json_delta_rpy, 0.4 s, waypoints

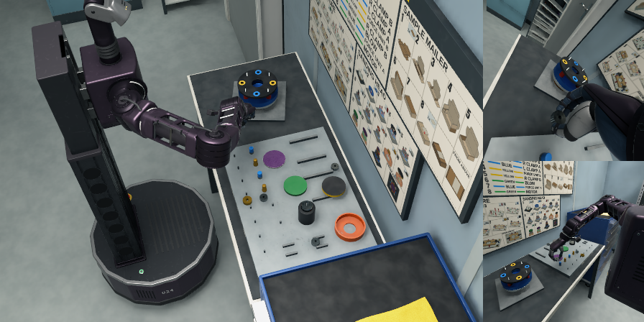R 404 -103 118, -1 0 -100, 55 83 0, 19, tips 13 22 104, 21 54 105, 5 53 105, -8 35 48, -18 35 43. Base. Camera 129 -1400 1577, 12 61 -78, 96 -28 -7

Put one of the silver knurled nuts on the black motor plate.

{"arm": {"position": {"x": 39.1, "y": 97.0, "z": 28.7}, "rotation": {"roll": 0.9, "pitch": 0.0, "yaw": 6.5}, "grip": 0.05, "thumb": {"thumb_x": 0.4, "thumb_y": 7.7, "thumb_z": -1.8}, "index": {"index_x": -0.8, "index_y": -4.0, "index_z": -1.0}, "middle": {"middle_x": -0.2, "middle_y": -3.4, "middle_z": -0.9}, "ring": {"ring_x": -0.1, "ring_y": -0.8, "ring_z": 0.6}, "little": {"little_x": 0.2, "little_y": 0.0, "little_z": 0.0}}, "base": {"forward": -0.2, "left": -0.1, "turn_left": 0.0}}
